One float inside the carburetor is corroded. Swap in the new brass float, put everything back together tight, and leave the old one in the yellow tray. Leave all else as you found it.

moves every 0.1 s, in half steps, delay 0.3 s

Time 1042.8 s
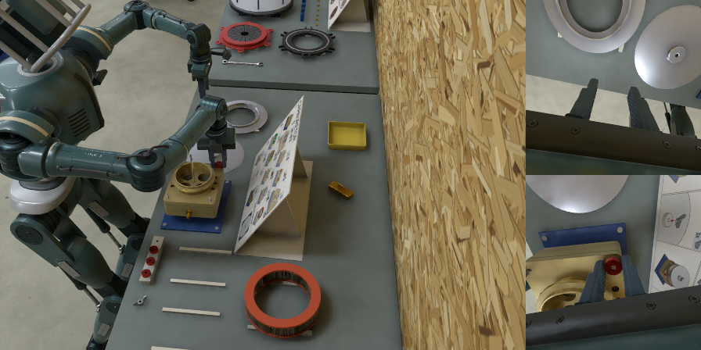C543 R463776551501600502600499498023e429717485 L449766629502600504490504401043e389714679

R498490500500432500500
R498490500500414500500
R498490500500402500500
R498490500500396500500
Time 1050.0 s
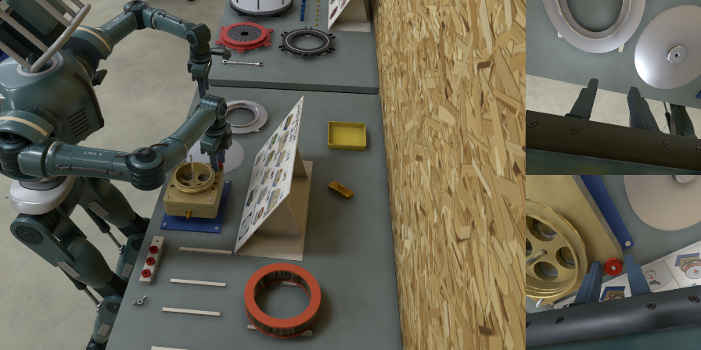C543 R464776552499600502552499585032e429716485 L449766629502600504490504401043e389714679

R500500500500580500500
R500500500500556500500
R500500500500532500500
R500500500500516500500
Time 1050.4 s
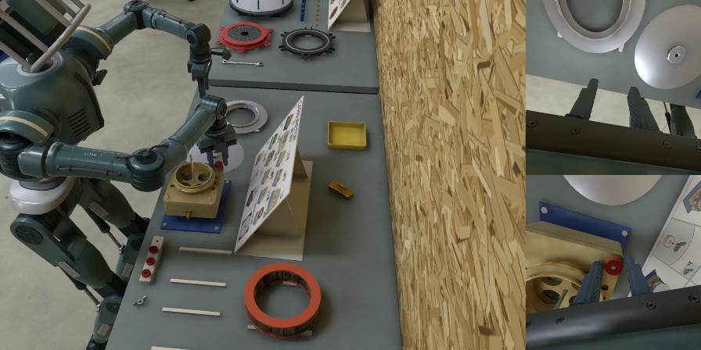C543 R463776551501600501598499520032e429717485 L449766629502600504490504401043e389714679

hold
hold
R500502500500498500468
hold
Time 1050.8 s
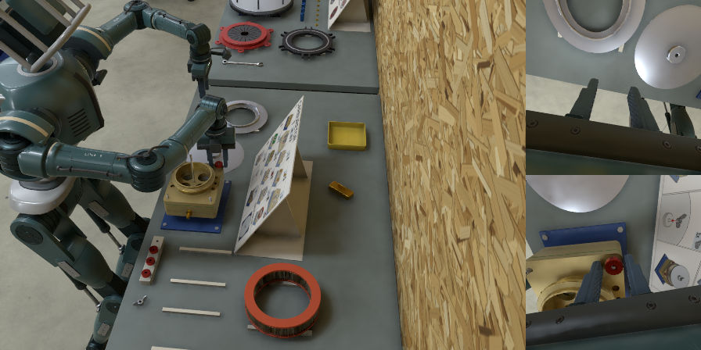C543 R463776551501600501600499497032e429717485 L449766629502600504490504401043e389714679

R500500500
hold
hold
R498494500
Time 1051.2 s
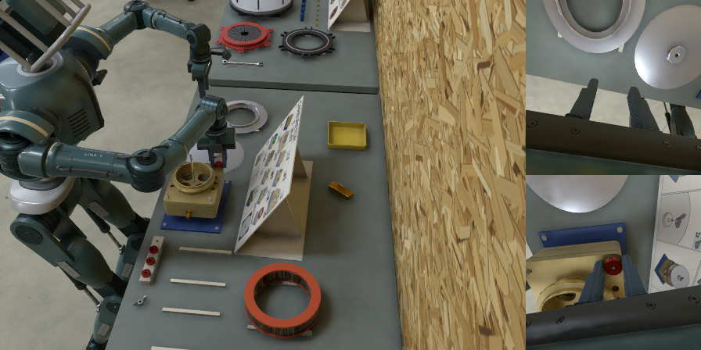C543 R463776551501600501600499498024e429717485 L449766629502600504490504401043e389714679

R498490500
R498490500500490500500
R498488500500476500500
R498488500500452500500
R498488500500430500500
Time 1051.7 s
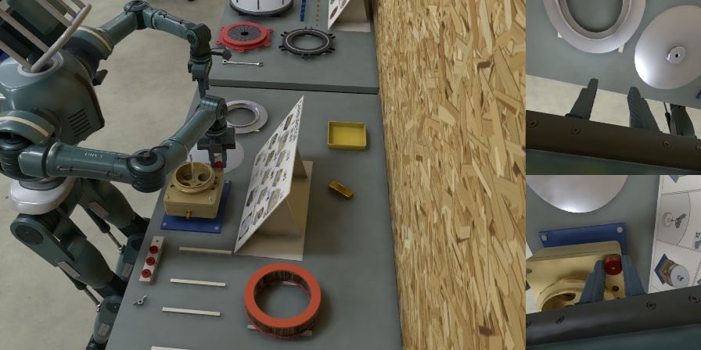C543 R463776551501600501600499499023e429717485 L449766629502600504490504401043e389714679

R498490500500412500500
R498490500500402500500
R498490500500398500500
R498490500500396500500
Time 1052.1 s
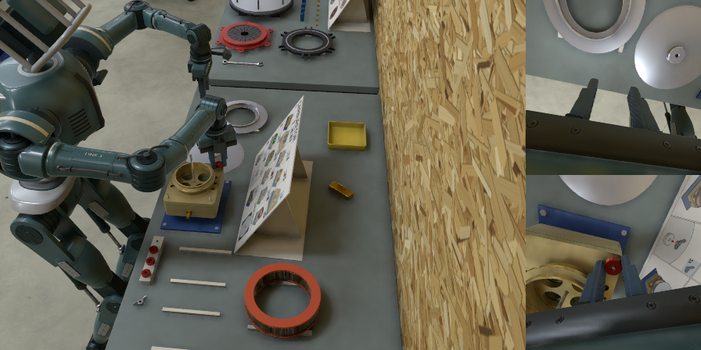C543 R464776551501600502592499540023e429717485 L449766629502600504490504401043e389714679

R498490500498396500500
R498490500498396500500
R498490500500396500500
R498490500500396500500
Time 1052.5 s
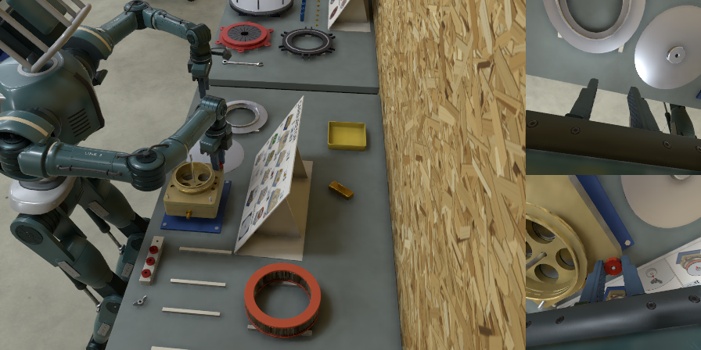C543 R464776552499600502538498593023e429716485 L449766629502600504490504401043e389714679

R498490500500396500500
R498490500500396500500
R498490500500396500500
R498490502500396500500
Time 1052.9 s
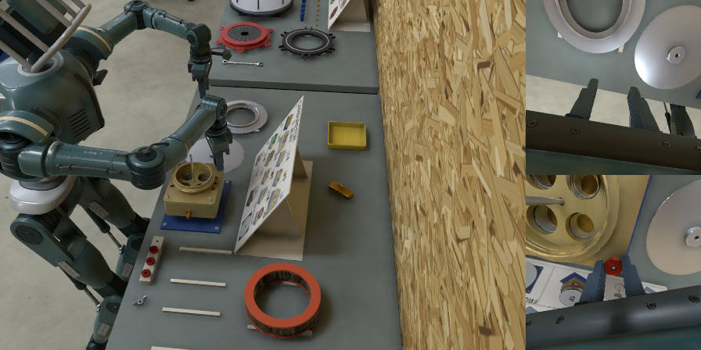C543 R464776552498600500462499592023e429715485 L449766629502600504490504401043e389714679

R498490502500396500500
R498490502500396500500
R498490502500396500500
R498490502500396500500
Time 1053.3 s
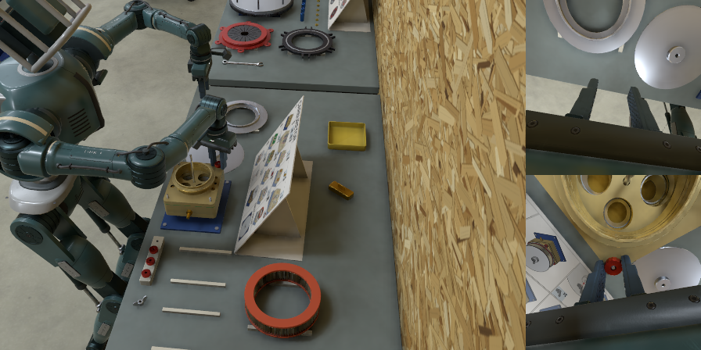C543 R463776553499600499408499538023e429714485 L449766629502600504490504401043e389714679

R498490502500396500500
R496490502500396500500
R496490502500396500500
R496490502500394500500
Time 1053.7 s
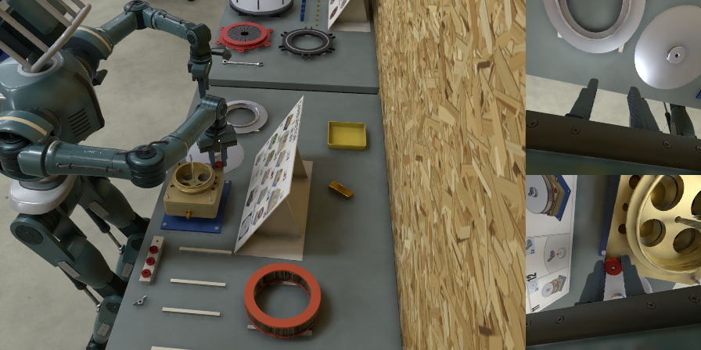C543 R463776553500600498408499462023e429714485 L449766629502600504490504401043e389714679

R496490500500394500500
R496490500500396500500
R496490500500396500500
R498490500500398500500
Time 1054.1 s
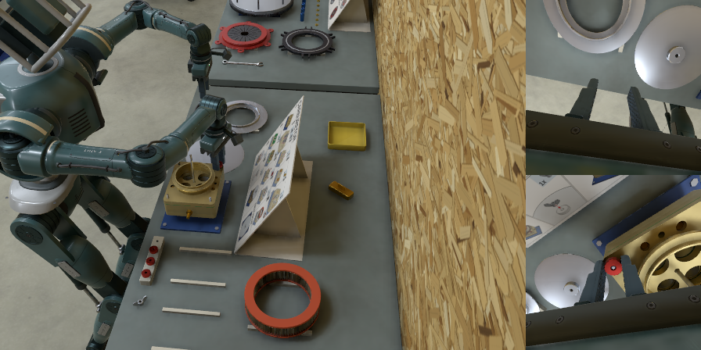C543 R462776552501600499462499407023e429713485 L449766629502600504490504401043e389714679

R498490500500408500500
R498492500500420500500
R498492500498442500500
R498492500498466500500
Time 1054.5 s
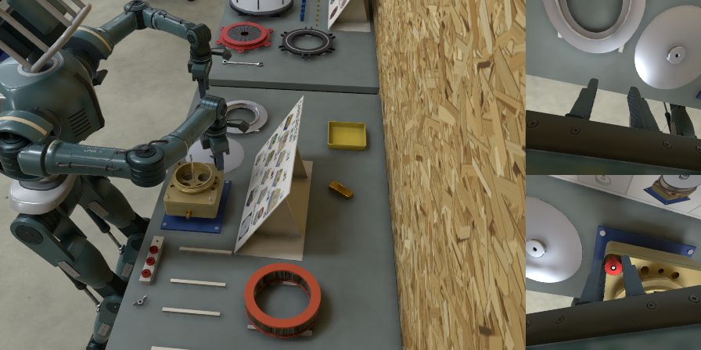C543 R462775552502600500537499407023e429713485 L449766629502600504490504401043e389714679

R498492500500482500500
hold
hold
R498492500500500500515
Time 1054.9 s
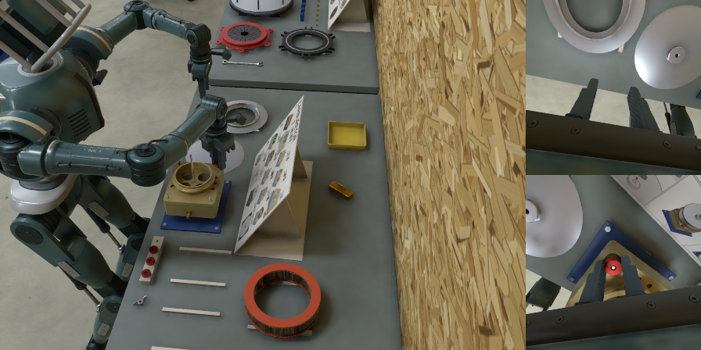C543 R463775551502600500568499427023e429713485 L449766629502600504490504401043e389714679

R498492500500500500509
R498494500
hold
hold
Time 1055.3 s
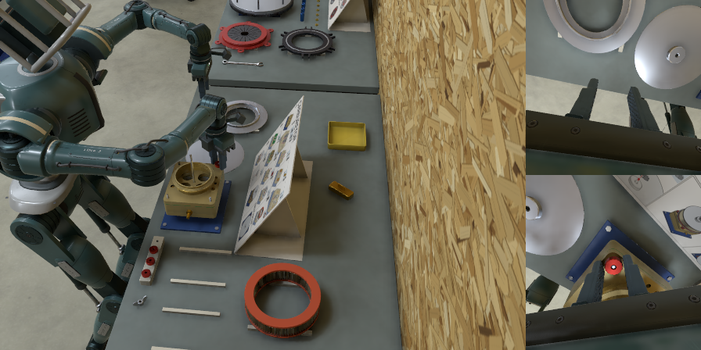C543 R462774552502600500569499428037e429712485 L449766629502600504490504401043e389714679

R500504500
R500508500500502500500
R500506500500510500500
R500502500500524500500
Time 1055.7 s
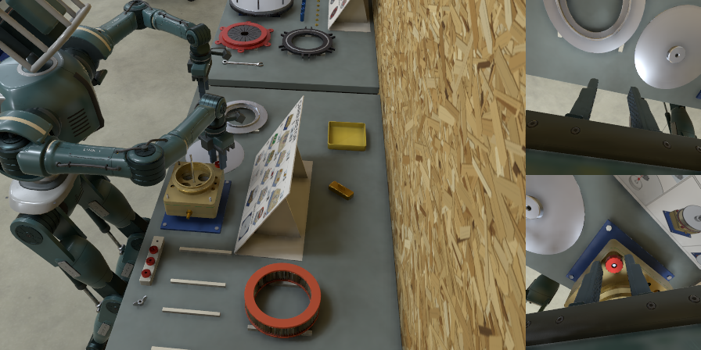C543 R462774552502600500569499428032e429712485 L449766629502600504490504401043e389714679

R500500500500546500500
R500500500500568500500
R500500500500586500500
R500500500500598500500
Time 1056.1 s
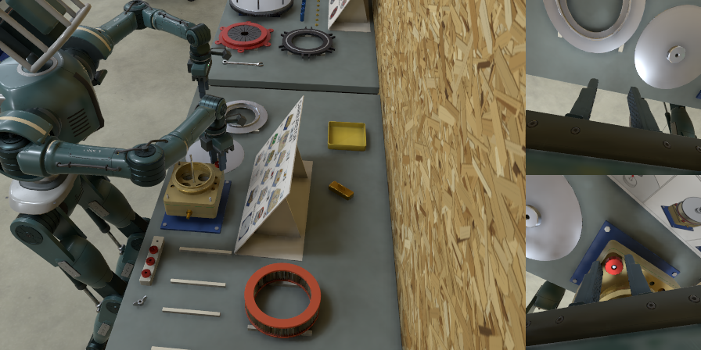C543 R462775552502600500558499419032e429713485 L449766629502600504490504401043e389714679

R500500500500602500500
R500500500500602500500
R500500500500602500500
R500500500500602500500
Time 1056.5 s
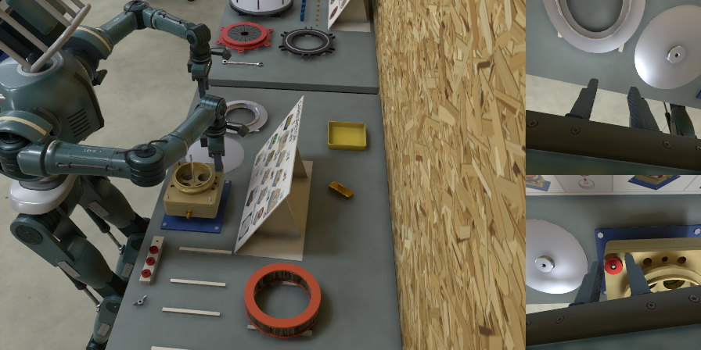C543 R462775552501600499495499400032e429713485 L449766629502600504490504401043e389714679

R500500500500604500500
R500500500500602500500
R500498500500602500500
R500498500500602500500
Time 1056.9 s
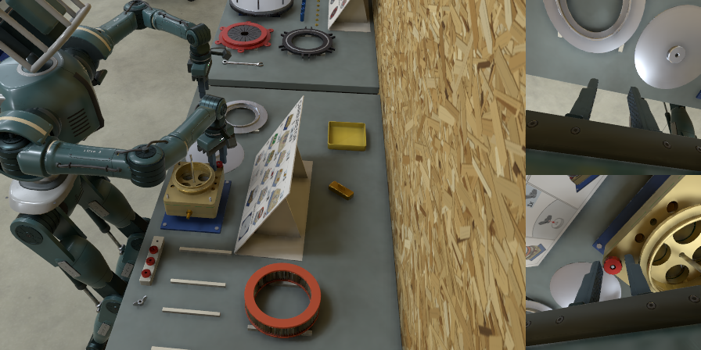C543 R462776553500600498426499433032e429714485 L449766629502600504490504401043e389714679

R500500500500602500500
R500500500500602500500
R500500500500604500500
R500500500500602498500
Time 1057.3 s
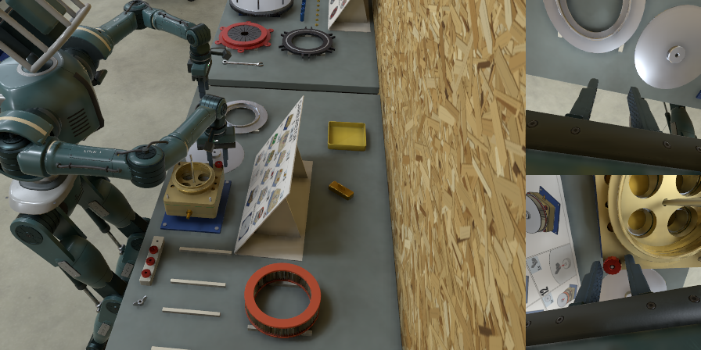C543 R463775553498600499400499505032e429714486 L449766629502600504490504401043e389714679

R500500500500602498500
R500500500500602500500
R500500500500602500500
R500500500500602500500
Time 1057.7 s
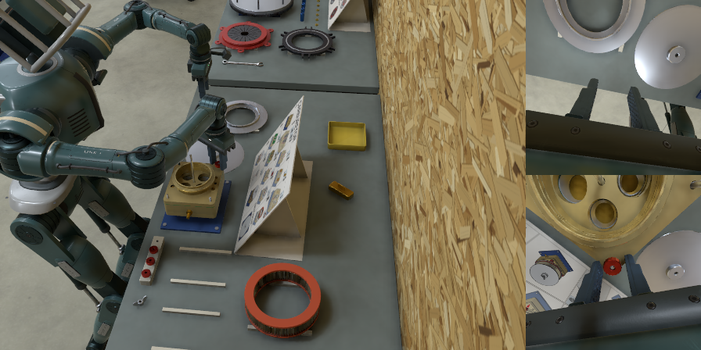C543 R464775553499600500441499581032e429715485 L449766629502600504490504401043e389714679

R500500500500602500500
R500500500500602500500
R500500500500602500500
R500500500500602500500
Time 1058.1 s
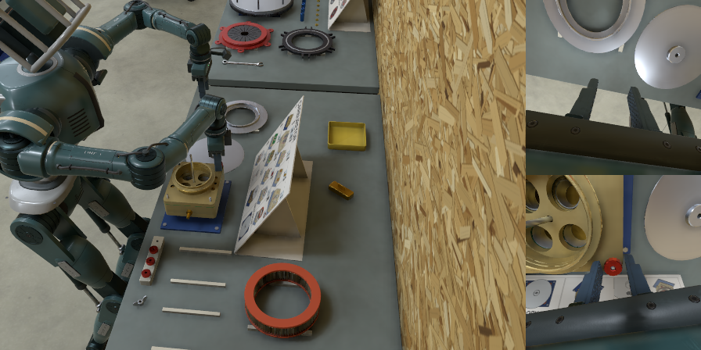C543 R464775552499600501505499600032e429715485 L449766629502600504490504401043e389714679

R500500500500604500500
R500500500500602500500
R500500500500592500500
R500500500500578500500
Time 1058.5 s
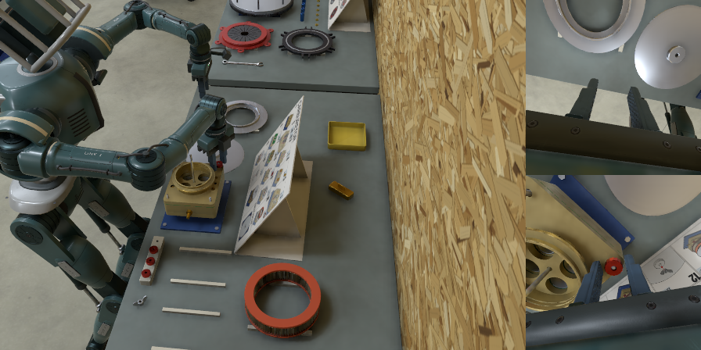C543 R464775552500600502574499567032e429716485 L449766629502600504490504401043e389714679

R500500500500556500500
R500500500500534500500
R500500500500516500500
hold
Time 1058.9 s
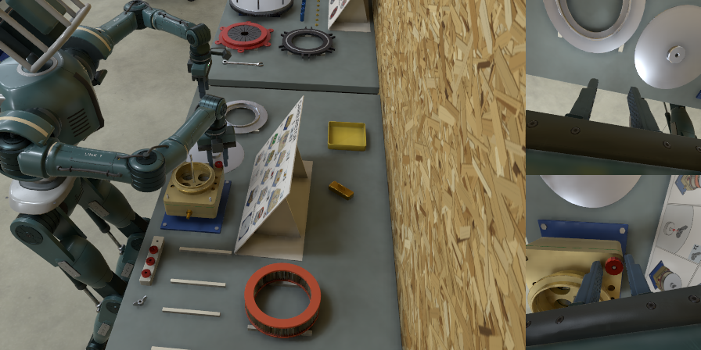C543 R463775551501600501600499508032e429717485 L449766629502600504490504401043e389714679

hold
R500500500500498500467
hold
hold
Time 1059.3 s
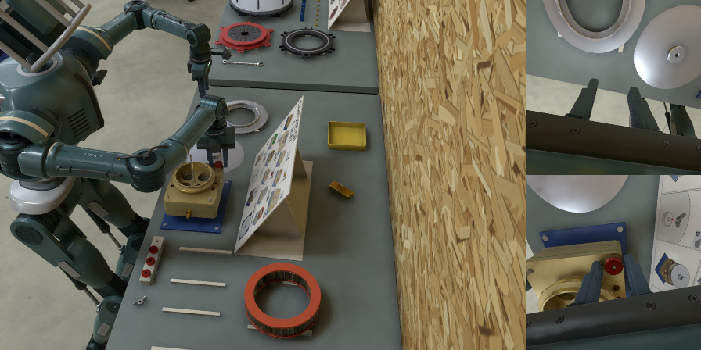C543 R463775551501600501600499497032e429717485 L449766629502600504490504401043e389714679

R498500500
hold
R498496500
R498492500
R498490500500490500500
R498490500500476500500
R498490500500452500500
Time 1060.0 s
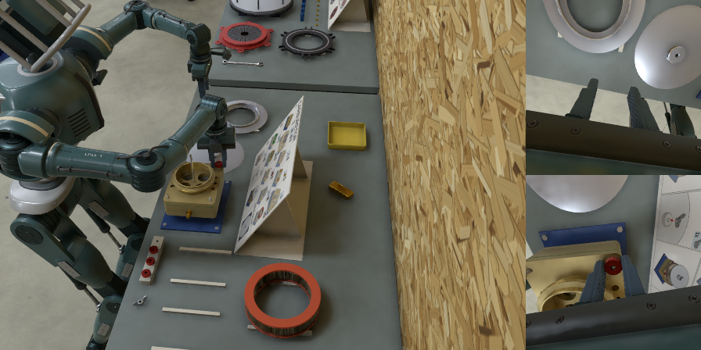C543 R463775551501600501600499498023e429717485 L449766629502600504490504401043e389714679

R498490500500430500500
R498490500500414500500
R498490500500402500500
R498490500500396500500
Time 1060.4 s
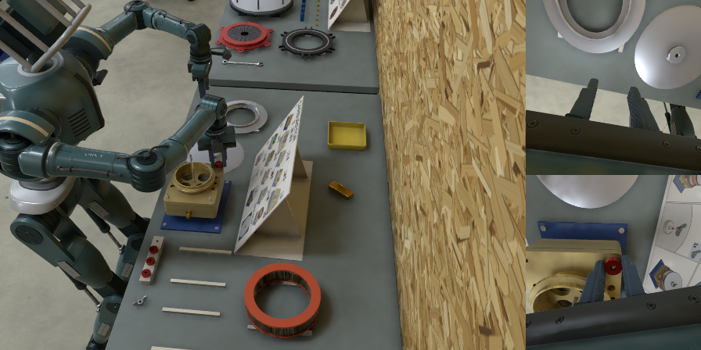C543 R463775551501600501598499517023e429717485 L449766629502600504490504401043e389714679

R498490500500396500500
R498490500500396500500
R498490500500396500500
R498490500500396500500
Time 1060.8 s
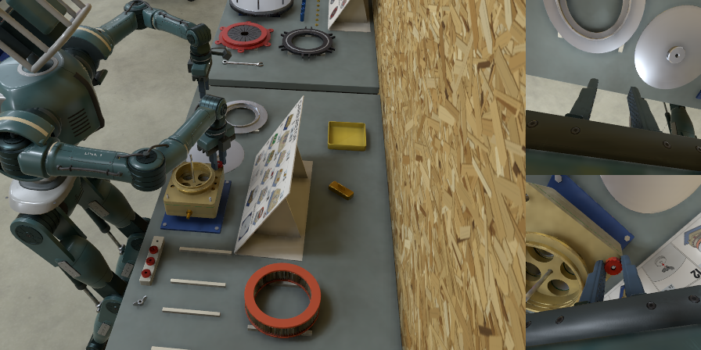C543 R464775552500600502564499577023e429716485 L449766629502600504490504401043e389714679

R498490500500396500500
R498490500500396500500
R498490500500396500500
R498490500500396500500
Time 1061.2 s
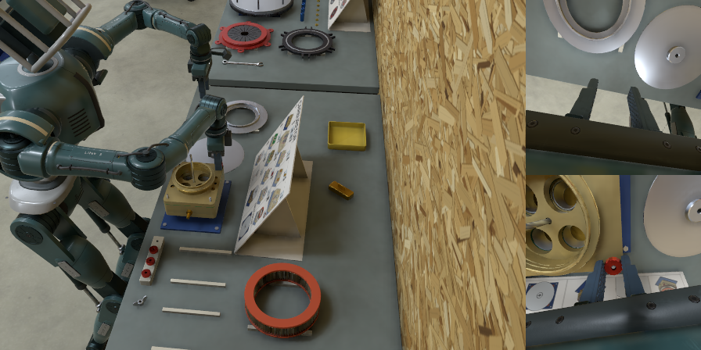C543 R464775552499600501490499600023e429715485 L449766629502600504490504401043e389714679

R498490500500396500500
R498492502500396500500
R500498502500396500500
R500500500500396500500
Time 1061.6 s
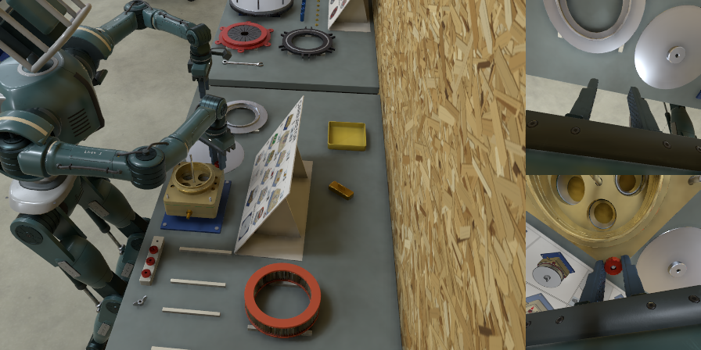C543 R464775553498600500423499564023e429715485 L449766629502600504490504401043e389714679

R500500500500398500500
R500500500500398500500
R500500500500398500500
R500500500500398500500
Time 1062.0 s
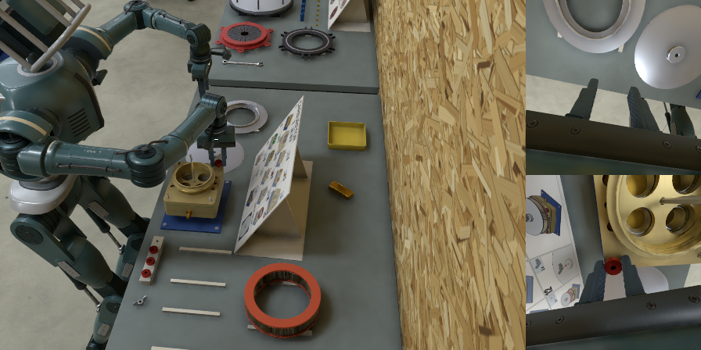C543 R463774553499600499401499489023e429713485 L449766629502600504490504401043e389714679

R498500500500398500500
R498500500500398500500
R500500500500398500500
R498498500500398500500
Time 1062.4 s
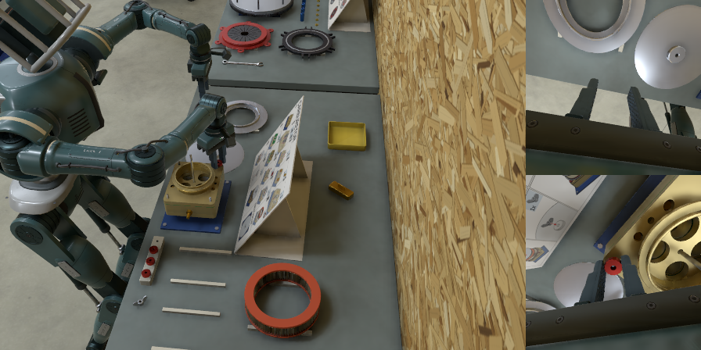C543 R462774553501600499437499422023e429713485 L449766629502600504490504401043e389714679

R498498502500398500500
R498500502498408500500
R498500500498422500500
R500500500500444502500
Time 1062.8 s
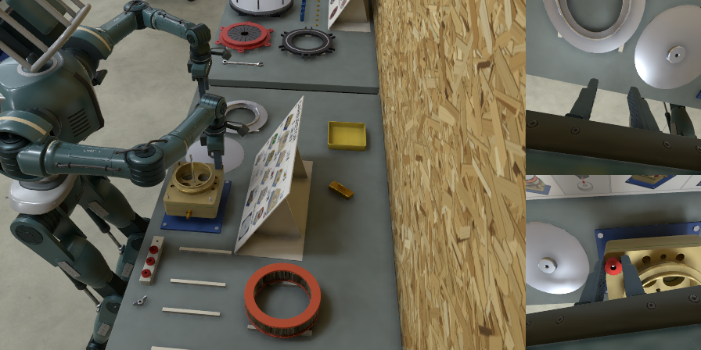C543 R462774552502600500511499401023e429713485 L449766629502600504490504401043e389714679

R500500500500466502500
R498500500500484500500
hold
hold
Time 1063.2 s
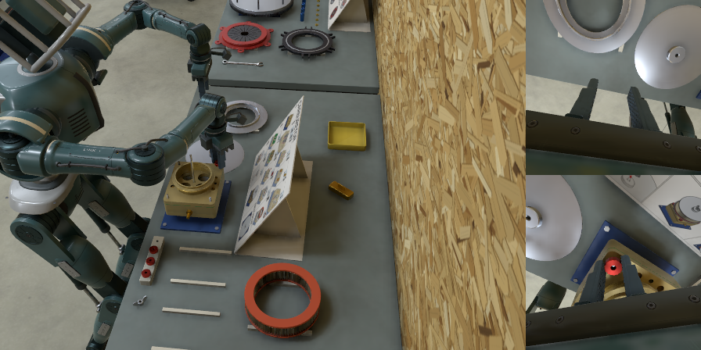C543 R462774551502600500564499423023e429712485 L449766629502600504490504401043e389714679

R498498500
hold
R498496500
R498494500
R498492500
R498490500
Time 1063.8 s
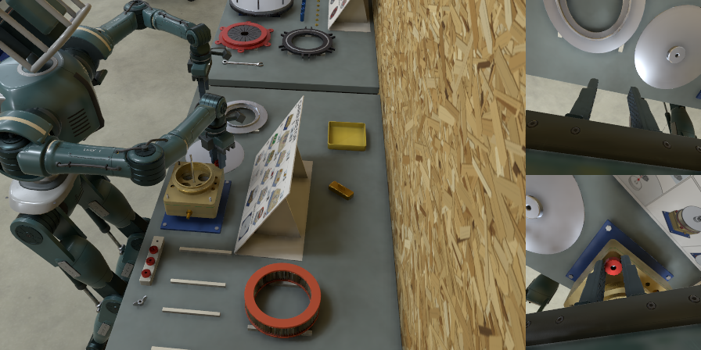C543 R462774551502600500570499428023e429712485 L449766629502600504490504401043e389714679

R498490500
R498492500
hold
R502498500
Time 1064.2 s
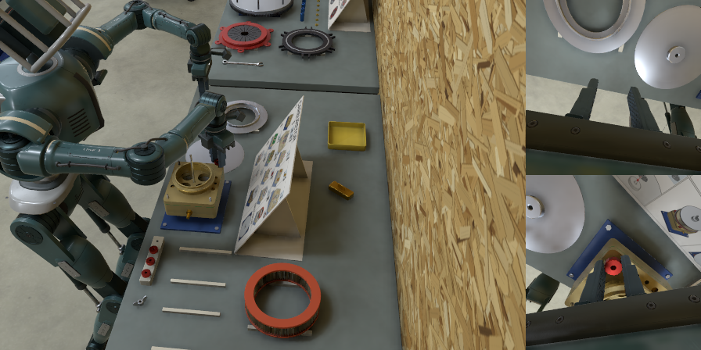C543 R462773551502600500570499428023e429711485 L449766629502600504490504401043e389714679

hold
hold
hold
R500496500
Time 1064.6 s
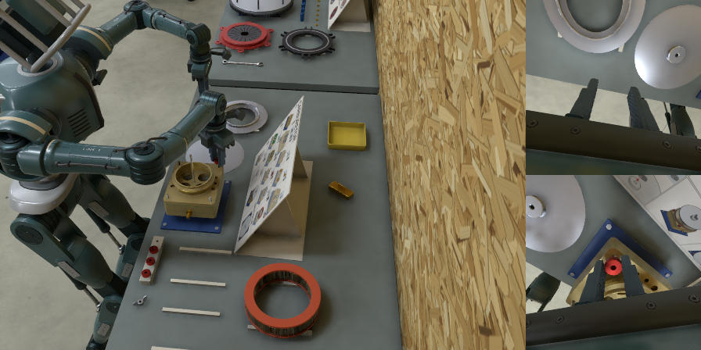C543 R462772551501600500569499428023e429711485 L449766629502600504490504401043e389714679

R500492500
R502486496500504500500
R503482490500510500500
R504480482500516500500
R503480474500524500500
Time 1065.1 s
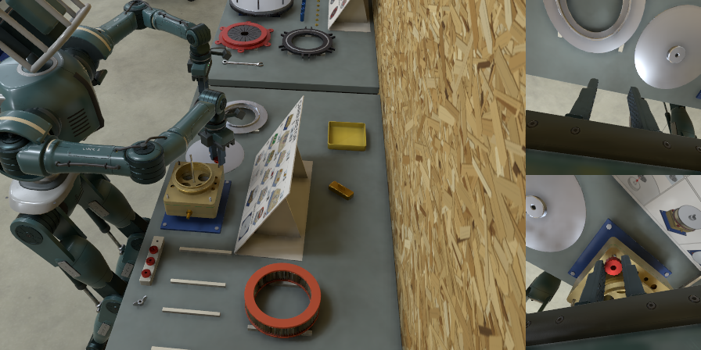C543 R462771551502600500569499428023e429711485 L449766629502600504490504401043e389714679

R507482465500530500500
R506484461500532500500
R506486459500534500500
R502488460500536500500
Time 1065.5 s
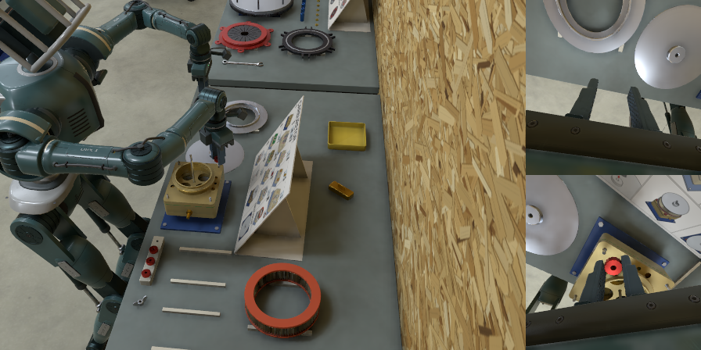C543 R463766547502600500557499418023e429708482 L449766629502600504490504401043e389714679

R498492462500536502500
R492496463500536502500
R488500463500536500500
R486502463498536500500
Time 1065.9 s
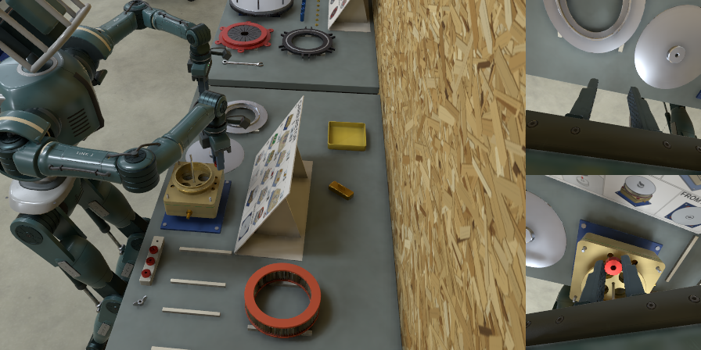C543 R464763538502600500533499406023e427707474 L449766629502600504490504401043e389714679

R484502463498536500500
R484500463500536500500
R484500461500538500500
R484502463500538500500
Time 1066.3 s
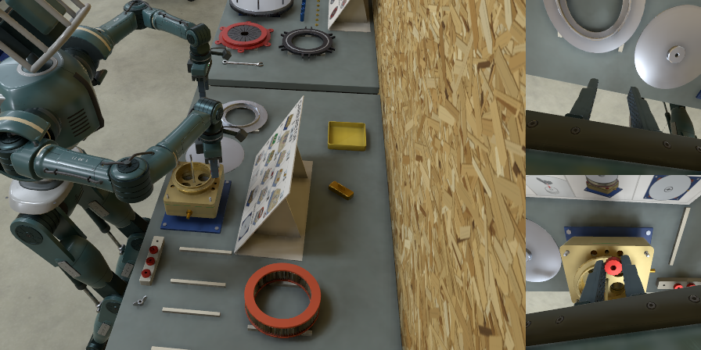C543 R461763530501600499506499400023e425707466 L449766629502600504490504401043e389714679

R484502463500536500500
R484502463500536502500
R486502463500536502500
R486502463500536500500
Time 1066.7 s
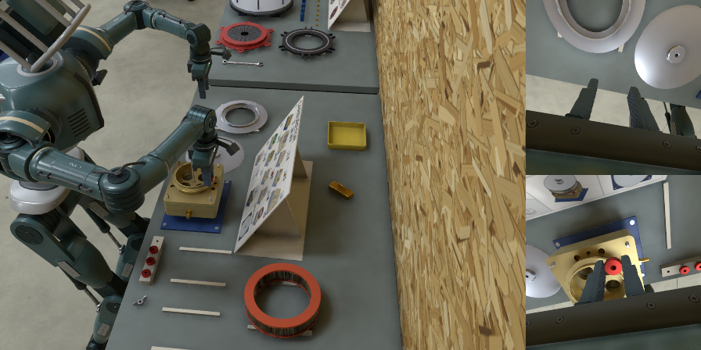C543 R458763522501600499477499403023e421707458 L449766629502600504490504401043e389714679

R483504465500536500500
R479506470500536500500
R475512474500536500500
R472516477500534500500
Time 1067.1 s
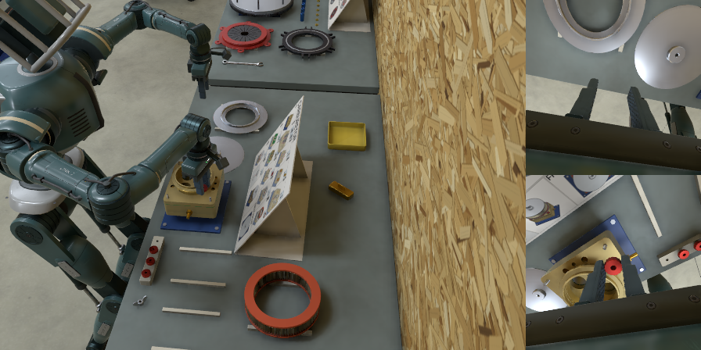C543 R454764514501600499451499413023e417707450 L449766629502600504490504401043e389714679

R466518481500534502500
R462520484500534502500
R464522483498534500500
R464522483498534500500
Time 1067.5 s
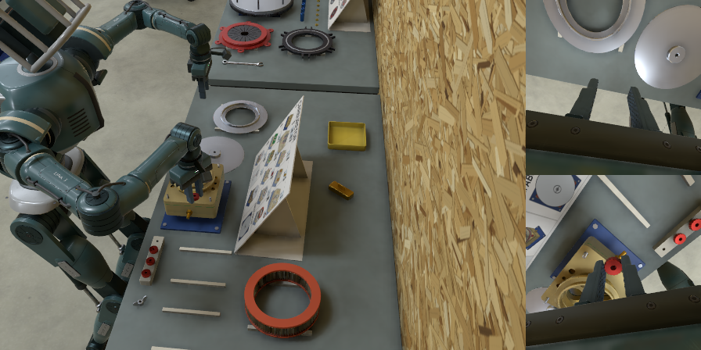C543 R449767509500600499429499429023e412708443 L449766629502600504490504401043e389714679

R464522483500534500500
R464520485502534500500
R464520485500536500500
R464522483500536500500e478504480
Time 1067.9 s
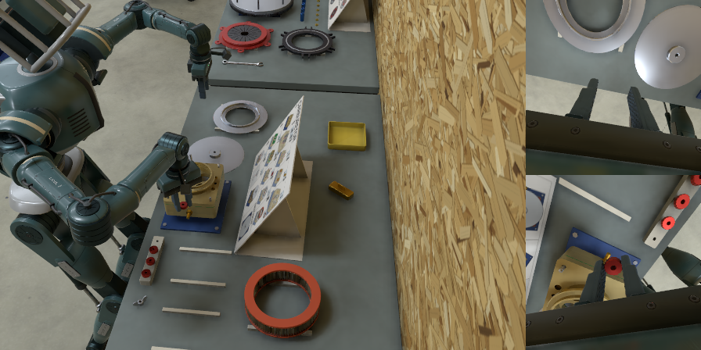C543 R441772505500600498413499451023e408710438 L449766629502600504490504401043e389714679

R464522483500534502500 Le498500500
R464520483500534502500e476508480
R464520483500534500500 Le498492500
R464524483500534500500e472516481
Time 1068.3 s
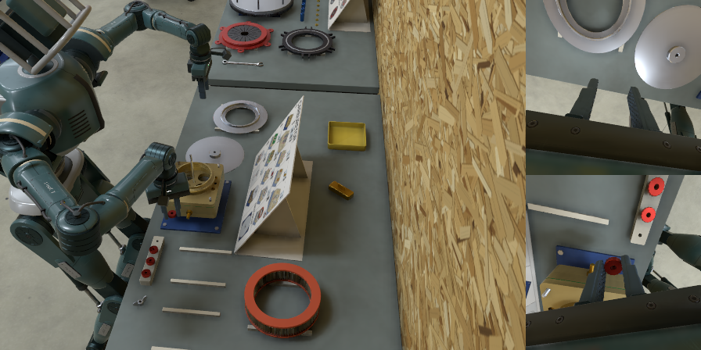C543 R433777502499600499403499476023e402712433 L449766629502600504490504401043e389715679

R469522487500530500500
R471526489500526500500
R481524492500518500500
R489528495500510500500
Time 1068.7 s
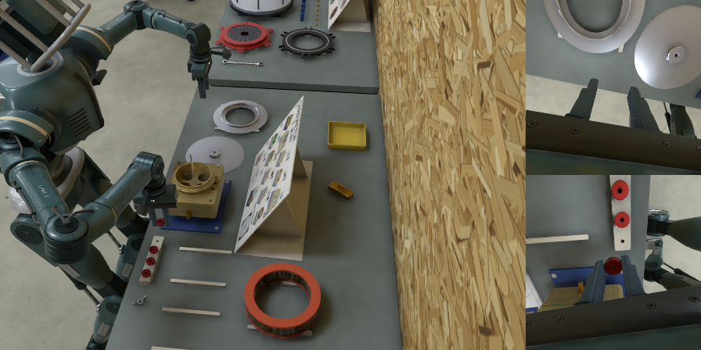C543 R425781498499600499400499502023e397714429 L449766629502600504490504401043e389714679

R496530496
R498532498
R500530500
R500526502
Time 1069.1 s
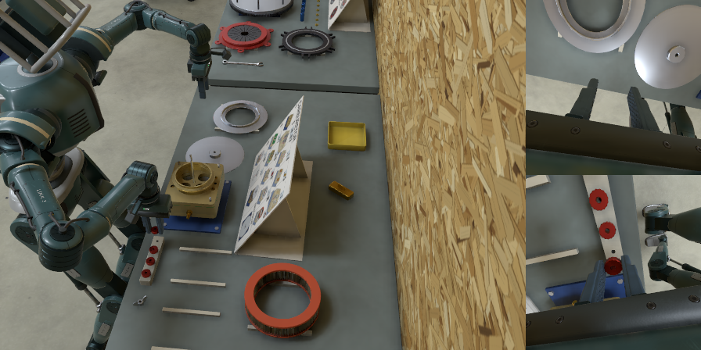C543 R422787497499600499401499514023e393717427 L449766629502600504490504401043e389715679

R500520500
R500516500
R500510500
R500506500
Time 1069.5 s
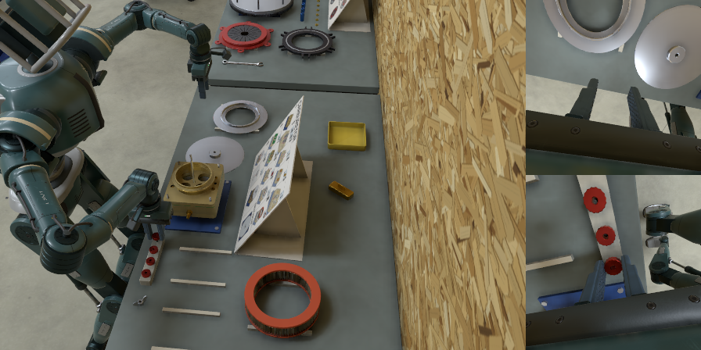C543 R422793497499600499401499514023e394720428 L449766629502600504490504401043e389715679

R500504500
hold
hold
R500502500500502500515
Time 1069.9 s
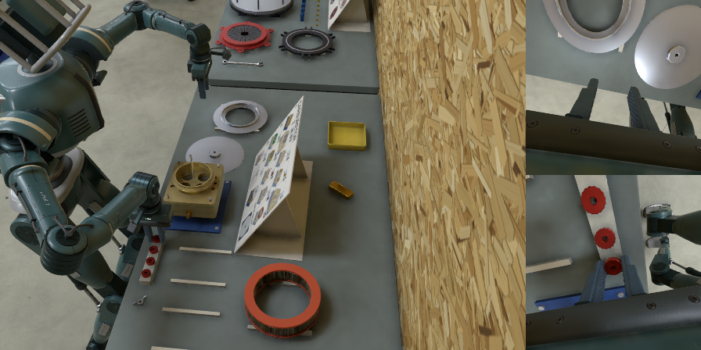C543 R422796496499600499401499514023e394721428 L449766629502600504490504401043e389715679

R500502500500502500510
R500500500500500500500
hold
hold
hold
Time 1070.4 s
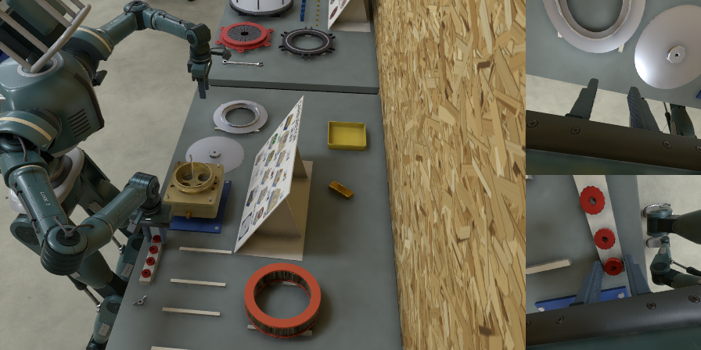C543 R422796496499600499401499515033e394722428 L449766629502600504490504401043e389715679

R500498500
R500492500
R502486500
R502480500
R502474502500496500500
R502470502500492498503
